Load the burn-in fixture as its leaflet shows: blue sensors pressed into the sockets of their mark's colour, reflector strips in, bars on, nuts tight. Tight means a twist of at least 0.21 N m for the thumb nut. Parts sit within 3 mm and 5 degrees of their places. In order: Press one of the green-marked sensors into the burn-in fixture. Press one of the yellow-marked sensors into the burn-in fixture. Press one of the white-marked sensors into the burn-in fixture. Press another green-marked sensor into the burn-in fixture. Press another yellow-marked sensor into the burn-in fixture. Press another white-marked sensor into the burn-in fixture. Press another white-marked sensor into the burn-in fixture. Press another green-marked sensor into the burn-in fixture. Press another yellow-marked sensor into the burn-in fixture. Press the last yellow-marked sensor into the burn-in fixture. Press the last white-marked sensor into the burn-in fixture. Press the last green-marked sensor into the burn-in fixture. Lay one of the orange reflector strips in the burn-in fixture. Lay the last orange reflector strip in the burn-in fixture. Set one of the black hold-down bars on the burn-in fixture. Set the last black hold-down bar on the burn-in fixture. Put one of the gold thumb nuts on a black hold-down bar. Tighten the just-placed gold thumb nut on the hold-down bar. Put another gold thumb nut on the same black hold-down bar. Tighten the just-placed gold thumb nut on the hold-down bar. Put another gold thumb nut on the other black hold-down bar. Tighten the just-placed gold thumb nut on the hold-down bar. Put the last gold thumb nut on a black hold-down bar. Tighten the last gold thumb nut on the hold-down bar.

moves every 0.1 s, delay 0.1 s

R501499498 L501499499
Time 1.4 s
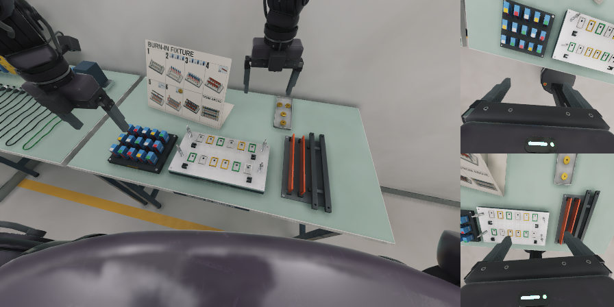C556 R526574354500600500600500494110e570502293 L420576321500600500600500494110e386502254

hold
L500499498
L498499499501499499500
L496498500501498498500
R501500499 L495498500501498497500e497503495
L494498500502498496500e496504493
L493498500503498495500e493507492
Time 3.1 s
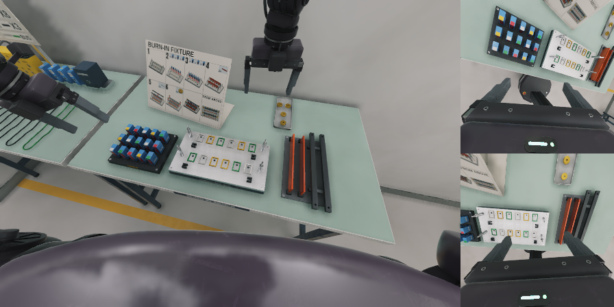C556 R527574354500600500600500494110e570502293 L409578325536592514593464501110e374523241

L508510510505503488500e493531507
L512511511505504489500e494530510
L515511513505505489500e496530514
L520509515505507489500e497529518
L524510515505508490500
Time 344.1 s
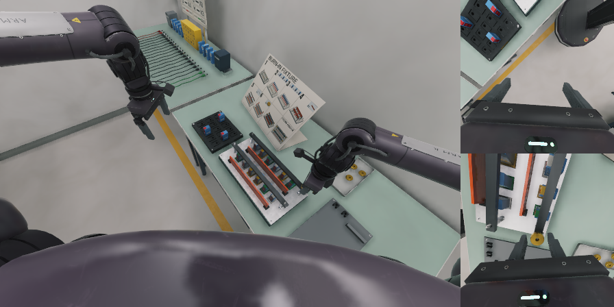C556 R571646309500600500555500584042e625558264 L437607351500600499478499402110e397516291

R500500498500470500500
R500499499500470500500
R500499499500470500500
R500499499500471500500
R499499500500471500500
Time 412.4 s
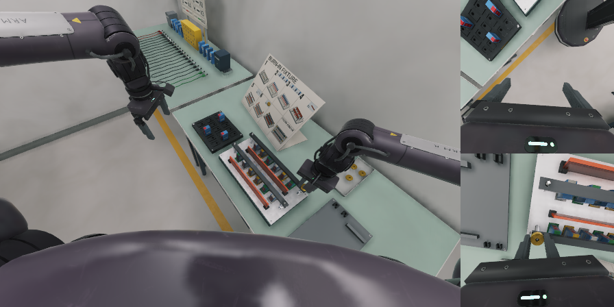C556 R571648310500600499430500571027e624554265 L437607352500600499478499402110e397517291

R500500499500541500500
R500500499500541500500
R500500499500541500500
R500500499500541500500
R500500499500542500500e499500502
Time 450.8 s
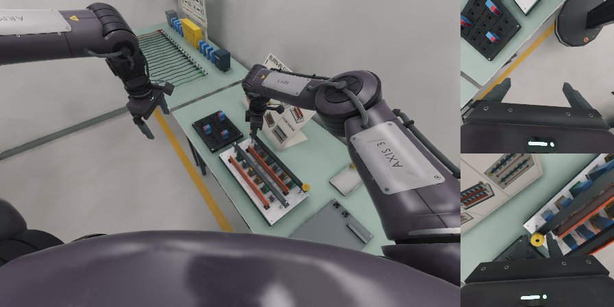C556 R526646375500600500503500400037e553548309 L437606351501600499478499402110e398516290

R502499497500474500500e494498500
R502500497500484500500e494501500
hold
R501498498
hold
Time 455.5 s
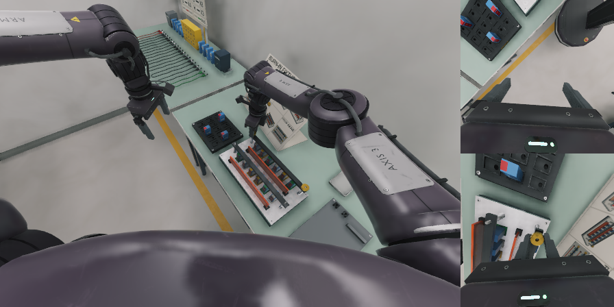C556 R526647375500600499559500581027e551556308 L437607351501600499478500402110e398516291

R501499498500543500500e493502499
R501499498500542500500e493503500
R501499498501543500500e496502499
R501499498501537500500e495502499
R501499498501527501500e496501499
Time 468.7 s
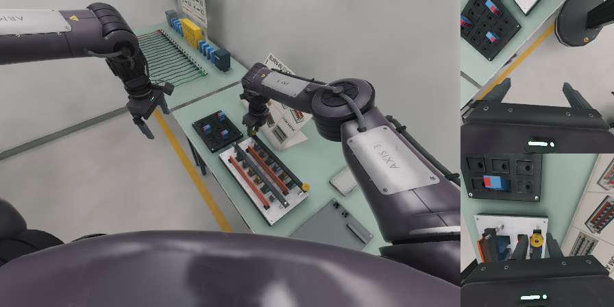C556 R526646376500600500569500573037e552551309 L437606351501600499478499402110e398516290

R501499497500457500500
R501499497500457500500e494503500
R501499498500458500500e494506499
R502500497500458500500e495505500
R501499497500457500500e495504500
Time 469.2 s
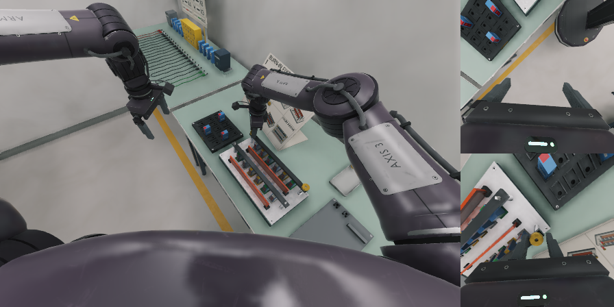C556 R526646376501600500493500600037e553549309 L437606351501600499478499402110e398516290

R502499498500458500500e494504500
R501499497500457500500e495504500
R501498498500457501500e495502500
R502499497500458500500e495503500
R501499497501457500500e497505500
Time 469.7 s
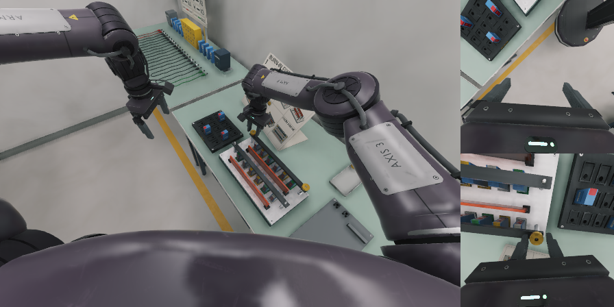C556 R526646376500600500422500563037e553549309 L437606351501600499478499402110e398516290

R501500496500457500500e496506500
R502500497500458500500e494505500
R501499497500458500500e494502500
R502499498500457500500e494502500
R501499497500457500500e494504500
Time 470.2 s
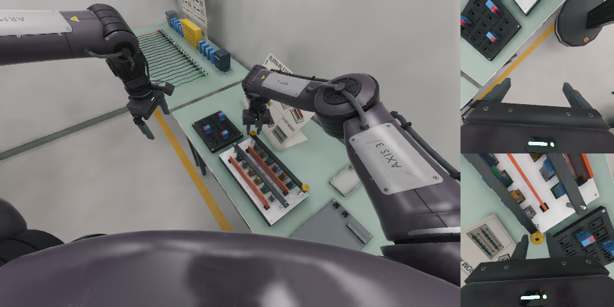C556 R526647375501600500401501486037e553549309 L437607351501600499478499402110e398516290

R501498497500458501500e496504500
R502499497500458501500e496504500
R502500497500457500500e494505500
R501499497500457500500e493504500
R501499497500457500500e493504499
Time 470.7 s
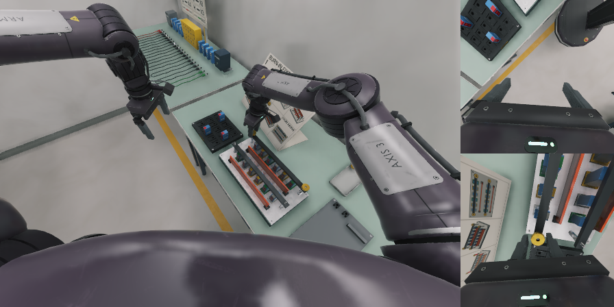C556 R526646375500600500443500418037e553549309 L437606351501600499478499402110e397516290

R501498498500457500500e493503500
R501499497500457500500e494502500
R502499497500458500500e494499500
R503499498500466500500
R501500497500476500500
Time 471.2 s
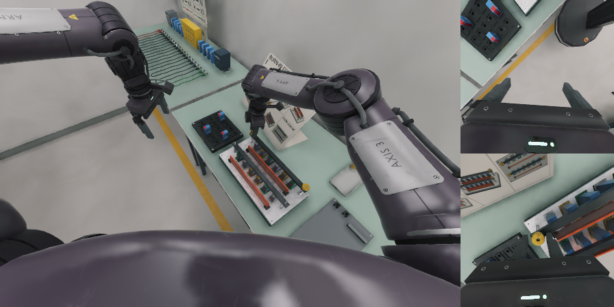C556 R526646375500600500520500402037e553548309 L437606351501600499478499402110e398516290

R501499497500487500500
hold
hold
R502500497
R502500496500500501497
hold
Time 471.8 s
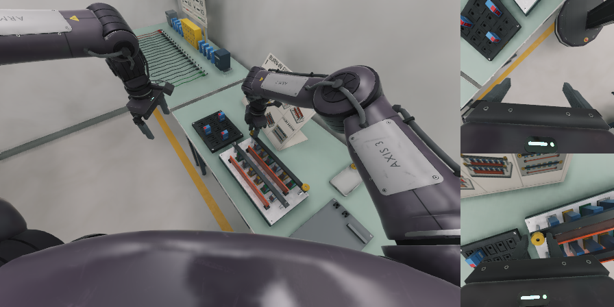C556 R526646375500600500536500407037e552546309 L437606351501600499478499402110e398516290

hold
hold
R501499497500500500497
hold
R501499498501500500497
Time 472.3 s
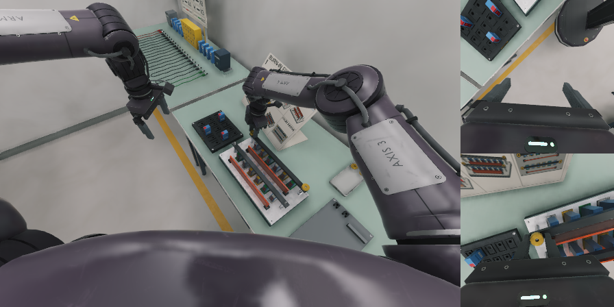C556 R526646375499600500536500407031e553546309 L437606351501600499478499402110e398516290

hold
R502499497500500500497
hold
R502499497500502500500
R502499497500509500500
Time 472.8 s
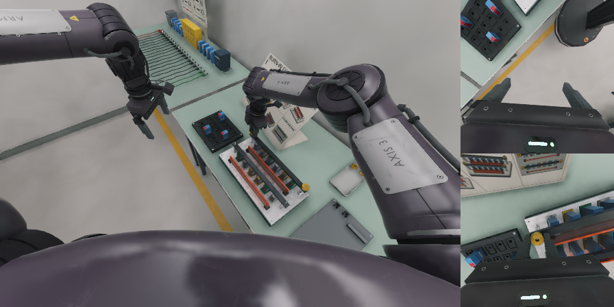C556 R526646375499600500536500407027e554545309 L437606351501600499478499402110e398516290

R502499497500517500500
R502499497500528500500
R501499497500538500500
R501499497500542500500
R502499497500543500500
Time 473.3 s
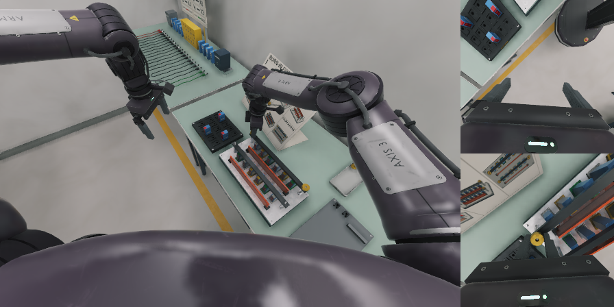C556 R526646375500600500487500401027e554548309 L437606351501600499478499402110e398516290

R502499497500543500500
R502499497500543500500
R502499497500543500500
R502499497500543500500
R502499497500543500500
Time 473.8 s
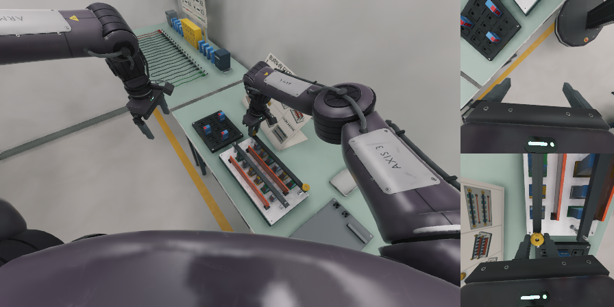C556 R526646375500600500414500450027e553554308 L437606351501600499478499402110e398516290

R502500497500542500500
R502500497500542500500e493505499
R502500497501543500500e497502500
R502500497501543500500e497502499
R501500497500542500500e493502499
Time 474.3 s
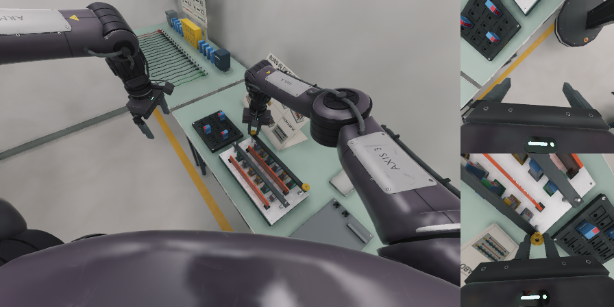C556 R526647375500600500402500521027e553556309 L437606351501600499478499402110e398516291

R501499497500542500500e493502499
R501499497500543500500e494502499
R501499497500543500500e493502499
R501499497501542500500e494503499
R501499498501543500500e493502499
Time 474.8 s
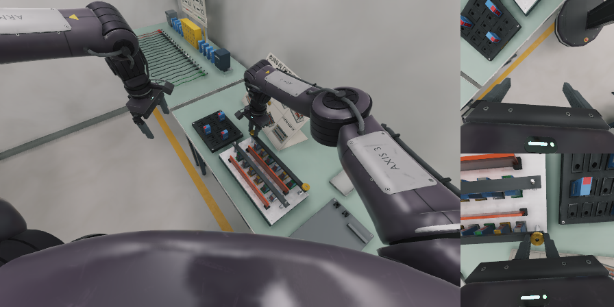C556 R526647375501600500456500590027e552556308 L437606351501600499478499402110e398516291

R502499498500543500500e492501499
R502499498500542500500e493503499
R502499497500542500500e494502499
R502499498501543500500e494501499
R502499498501543500500e493502500
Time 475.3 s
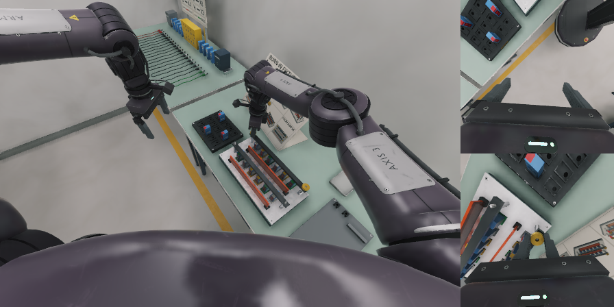C556 R527647375500600499528501596027e552556308 L437606351501600499478499402110e398516291

R502499498500543500500e492503499
R502499498500543500500e494502500
R501499498501542500500e495502499
R501499498501543500500e495502499
R501499497501543500500e495501499
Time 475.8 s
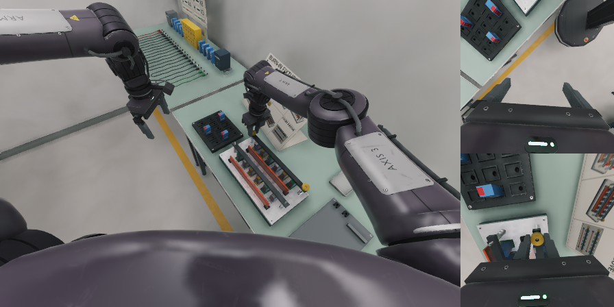C556 R526647375500600499590500544027e551556308 L437606351501600499478499402110e398516291

R501499497500541500500e495502499
R501499497500533500500e494501500
R501499497501522500500
R501499497501511500500
hold
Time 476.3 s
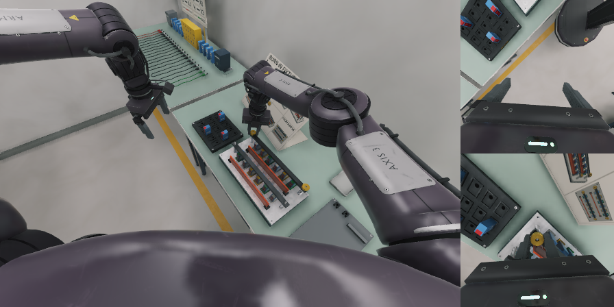C556 R526646375500600500599500486027e552555308 L437606351501600499478499402110e398516291

hold
R501499497500500501510
hold
hold
hold
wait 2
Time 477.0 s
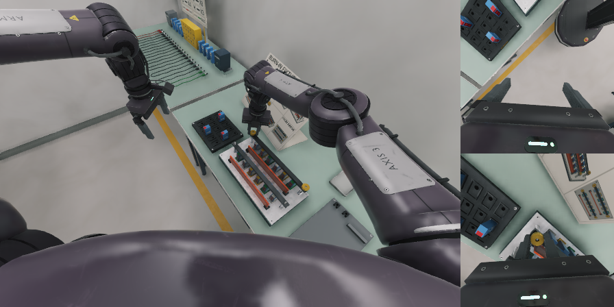C556 R526646375500600499599500484027e552555308 L437606351501600499478499402110e398516291

hold
hold
R502499496500499500500
R502499496500492500500
R502499496500483500500
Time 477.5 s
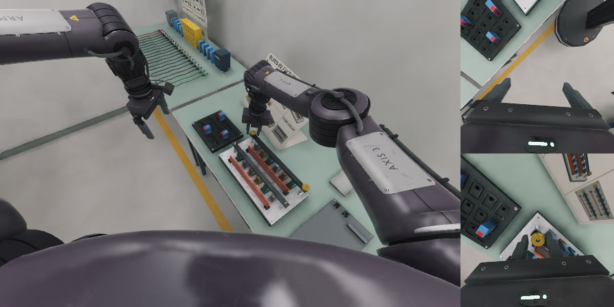C556 R526646375500600500599500485037e552555308 L437606351501600499478499402110e398516290

R501499497500472500500
R501499497500464500500
R502498496501460500500
R503499496501459500500
R503499496500460500500
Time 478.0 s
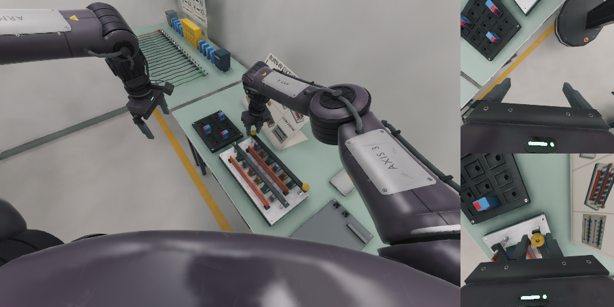C556 R526646375500600500592500540037e553553308 L437606351501600499478499402110e398516290

R501499497500460500500
R501499497500459500500
R501499497500459500500
R501499497500460500500e494501500
R501499498500460500500e493505500
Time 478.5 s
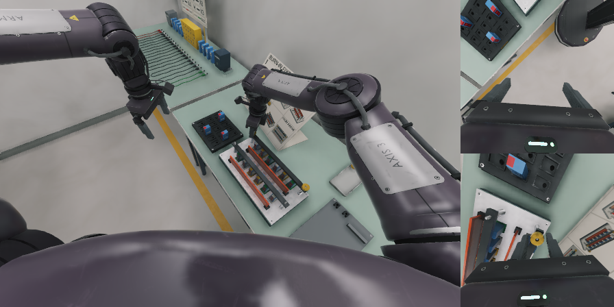C556 R527646375500600500536500593037e553549309 L437606351501600499478499402110e398516290

R502500498500459500500e494504500
R502499497500459500500e496503500
R501498497500459500500e496503500
R501499497500460500500e495504500
R501499497500460500500e495503500
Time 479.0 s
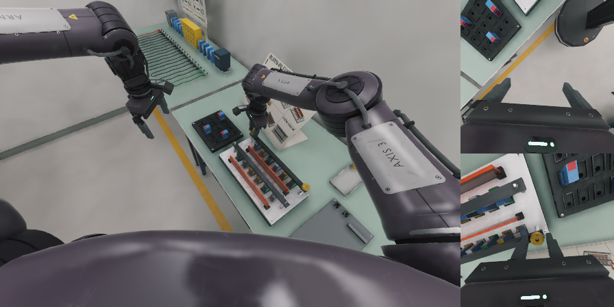C556 R526646375501600500460501591037e553548309 L437605351501600499478499402110e398515290

R501499497500459501500e496503500
R502500497500459501500e495505500
R502500498501459500500e495505500
R502500498501459500500e495504500
R502500497500459500500e495504500
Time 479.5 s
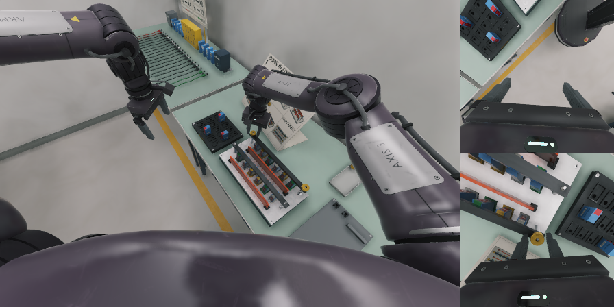C556 R526647375500600500407500536037e554550309 L437607351500600499478499402110e398516291

R501499498500460500500e494504500
R501499498500460500500e493504500
R502498498500459500500e493503500
R501498497500459500500e494504500
R501499497500459500500e494504500
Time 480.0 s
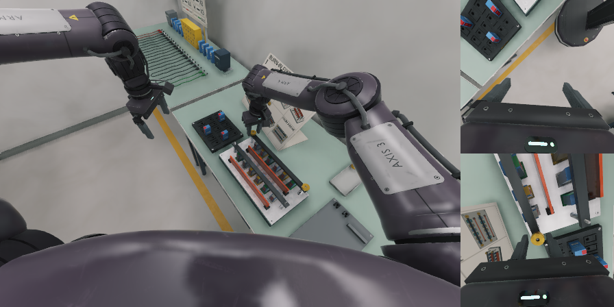C556 R526647375500600500408500460037e553549309 L437606351501600499478499402110e398516290

R501498497500459500500e494503500
R501498497500459501500e495503500
R501500497500459501500e495505500
R502500497500460500500e494505500
R502499497500460500500e493504500
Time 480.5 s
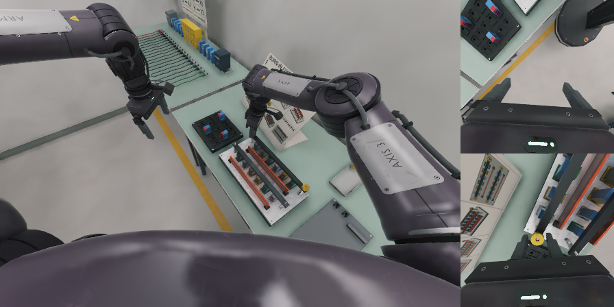C556 R526646375499600500464500407037e553549309 L437606351501600499478499402110e398516290

R501498498500459500500e493501500
R501500497500460500500e493499500
R502500496500469500500
R502498497500479500500
R502500498500489500500
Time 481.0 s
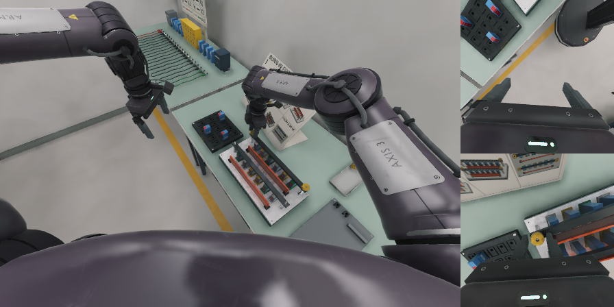C556 R526646375500600500535500406037e553547309 L437606351501600499478499402110e398516290

R501499498
hold
hold
hold
R501499497500500500497
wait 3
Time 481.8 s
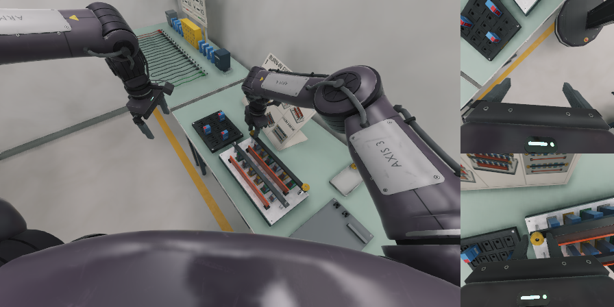C556 R526646375500600500544500410037e552546309 L437606351501600499478499402110e398516290

hold
R501499497500500500497
hold
R502499498501500500497
hold
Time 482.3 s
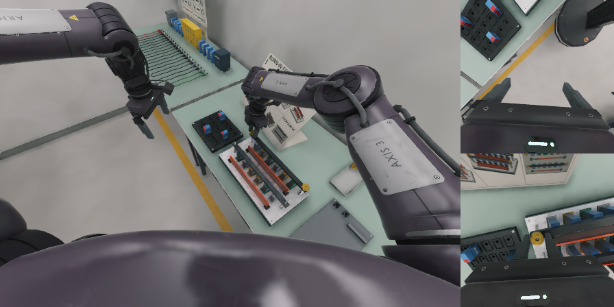C556 R526646375500600500544500410028e552546309 L437606351501600499478499402110e398516290

R501499497500500501497
hold
R501499497500500500500
R501499497500502500500
R501499497500508500500
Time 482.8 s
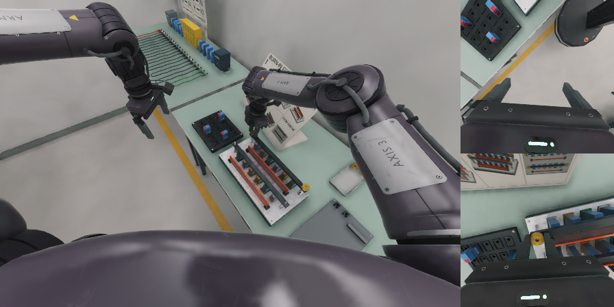C556 R526646375500600500544500410027e553546309 L437606351501600499478499402110e397516290

R501500497500516500500
R501500498500527500500
R501499498500537500500
R501500497500541500500
R501500497500541500500
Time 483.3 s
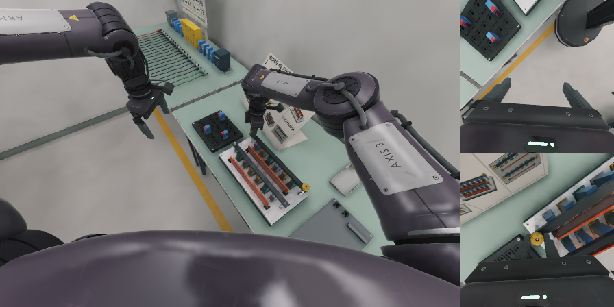C556 R526646375500600500497500400027e553549309 L437606351501600499478499402110e398516290

R501500497500540500500
R501500498500540500500
R501500498501541501500
R501500498501541501500
R502500498500541500500
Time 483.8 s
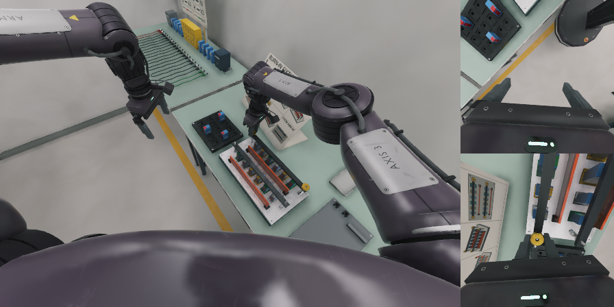C556 R526646375500600500427500432027e552553309 L437606351501600499478499402110e398516291

R502500497500541500500
R501500497501541500500e496504499
R501499497500540500500e494501499
R501499497500540500500e494501500
R501499497501541500500e496503499
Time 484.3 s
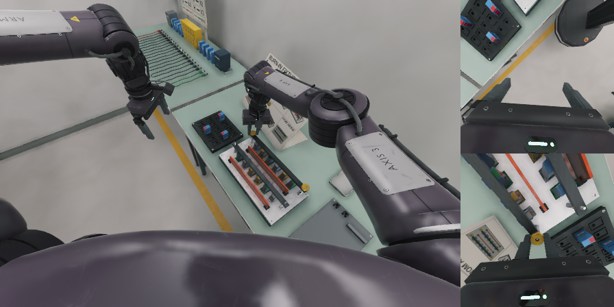C556 R526646376500600500400500503027e551555308 L437606351500600499478499402110e398515291

R501499497501541500500e495503499
R501499497500541500500e493502499
R501500497500541500500e494503499
R500500497500541500500e494502499
R500500497501541501500e495502499
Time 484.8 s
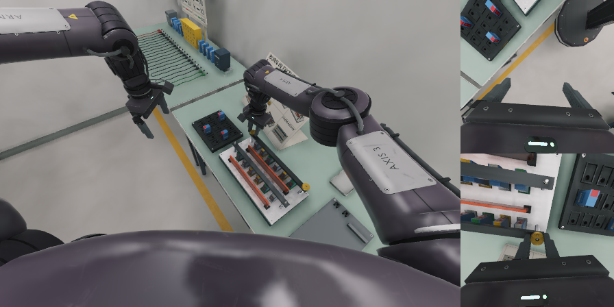C556 R526646376501600500432501573027e552555309 L437605351501600499478500402110e398515290

R501499497501540500500e494504499
R500499497500541500500e492503499
R500499497500541500500e494502500
R500499497501541501500e496502499
R500499497501541501500e496502499
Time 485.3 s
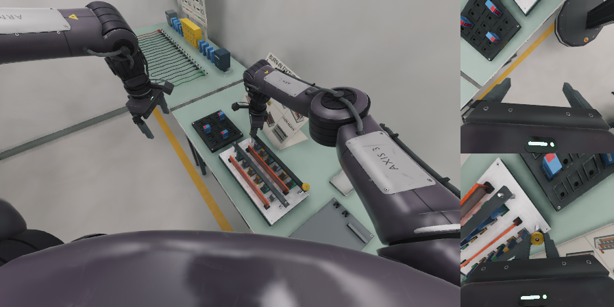C556 R526646375501600500504500600027e551555308 L437606351501600499478499402110e398516290

R500499497500541500500e492502499
R500500497500540500500e492503500
R500500497500541500500e493502499
R501500498501541501500e496501499
R501500498501541501500e495503499
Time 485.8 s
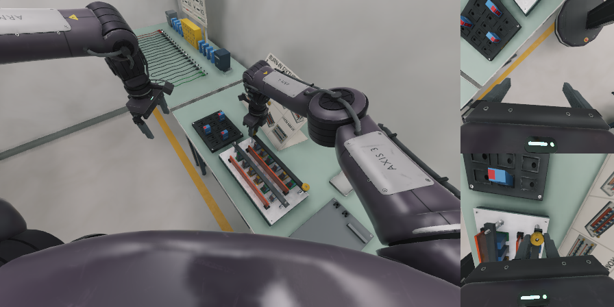C556 R526646375501600499573500568027e551555309 L437606351501600499478499402110e398516291

R501500497500539500500e493503499
R501500496500529500500e494503499
R501499496500519500500e494504499
R501499496500515500500e493503499
R501499495500513500500e496502499
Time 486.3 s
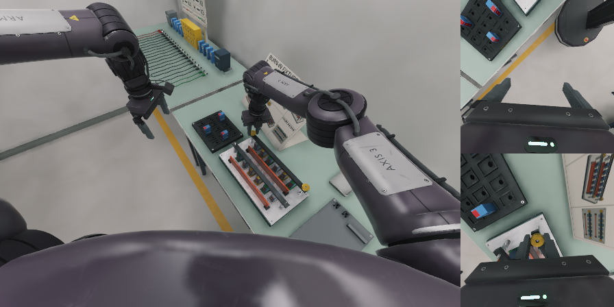C556 R526646375500600499598500518028e550555308 L437606351501600499478499402110e398515290

R501499496500513501500e496501499
R501499496500514501500e494502499
R501499496500516500500e493502499
R501499496500497500500e494503499
hold
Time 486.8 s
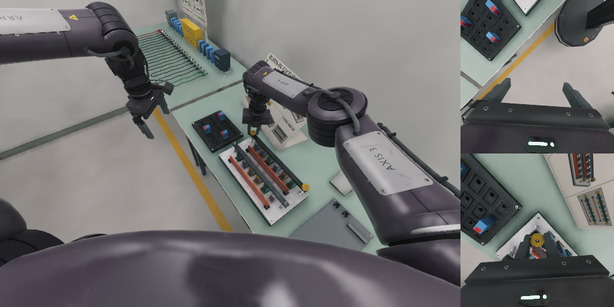C556 R526646375500600499600500494028e550555308 L437606351501600499478499402110e397515290

hold
hold
hold
R501498497500500500490
R501498497500500500490
R501498497501500501490
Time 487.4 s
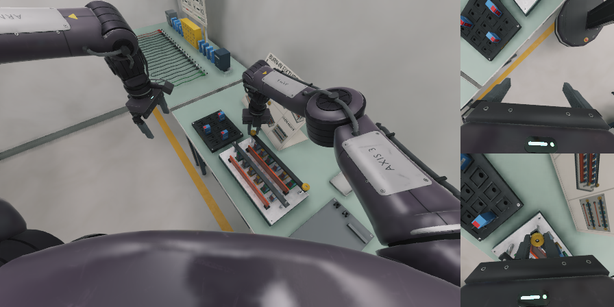C556 R526646375500600499600500503027e550555308 L437605351501600499478499402110e397515290

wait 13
R502498497
hold
hold
hold
hold
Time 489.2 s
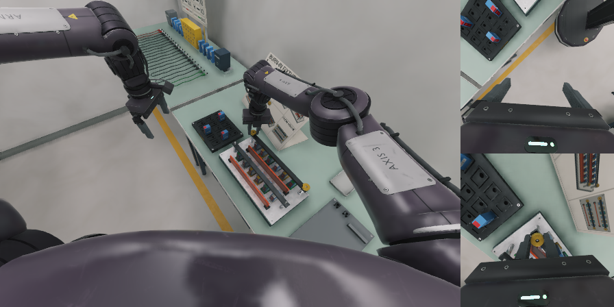C556 R526646375500600499600500503026e552555308 L437605351501600499478499402110e398515290

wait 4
R502499497500504500500
R501499497500510500500
R501499496500514500500
R501499496501516500500 L501499499
R502499496501516500500
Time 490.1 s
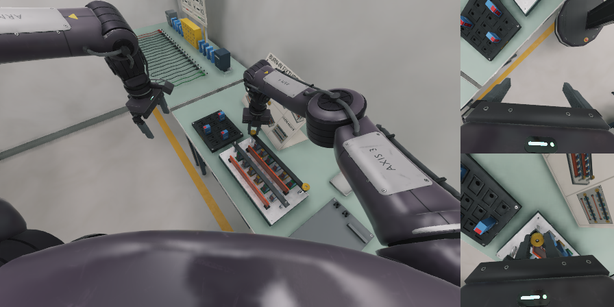C556 R526646375500600499599500488026e550556308 L437605351501600499478499402110e398515290

R502499496500516500500
R501499496500514500500
R501498496501495500500
hold
hold
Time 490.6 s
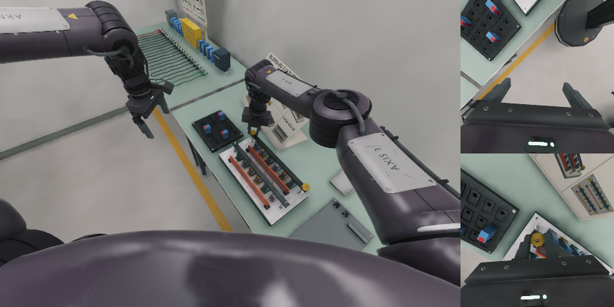C556 R526646375500600500597500477027e553556308 L437605351501600499478499402110e398515290

hold
hold
R501498496500500500515
hold
hold
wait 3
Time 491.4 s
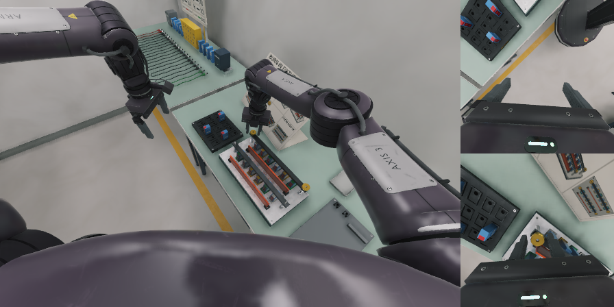C556 R526646375500600500597500477041e553556308 L437605351501600499478499402110e398515290

hold
R502500497
hold
hold
hold
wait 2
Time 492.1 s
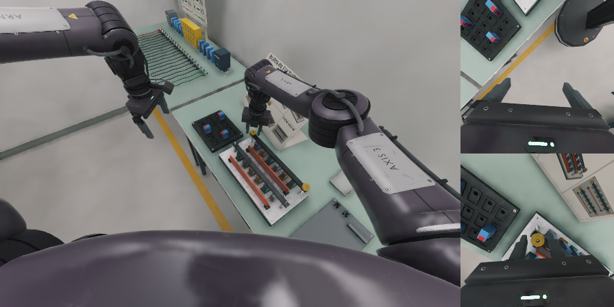C556 R526646375500600500597500477041e552556308 L437605351501600499478499402110e398515290

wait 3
R502499495
hold
R502498495
hold
hold
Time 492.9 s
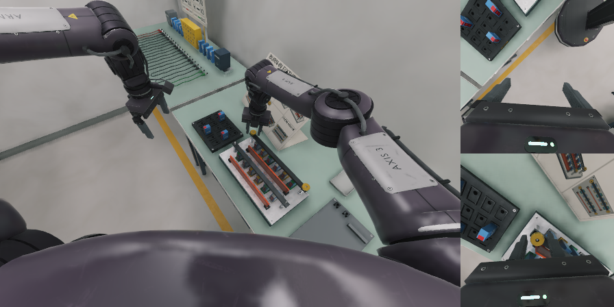C556 R526646375500600500597500477041e553556308 L437605351501600499478499402110e398515290

hold
R501500497
R501500497500499500500
R502499497500498500500
hold
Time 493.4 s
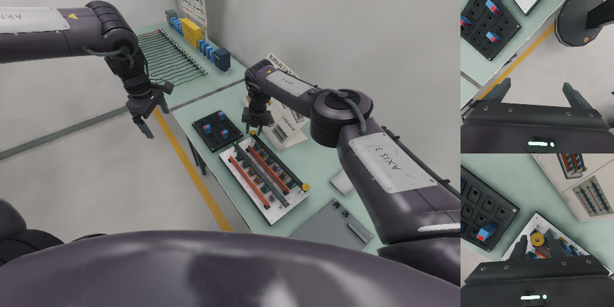C556 R526646375500600500598500478041e553556308 L437605351501600499478499402110e398515290

hold
R501499497
hold
hold
hold
